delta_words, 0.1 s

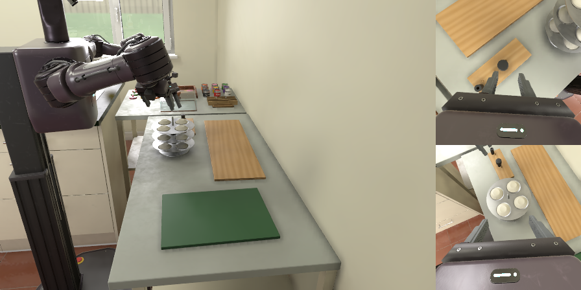R -221 370 1169, 13 82 56, 97 0 -22, 90. L -216 512 1572, 41 86 -31, -62 1 -78, 44. Base. Camera 1474, 1 42 91, 100 -1 0

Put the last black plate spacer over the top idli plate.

R away 1 tipaway 0 L right 12 down 14 away 49 tipnear 3 ccw 3 tipright 4 close 7 B500500500
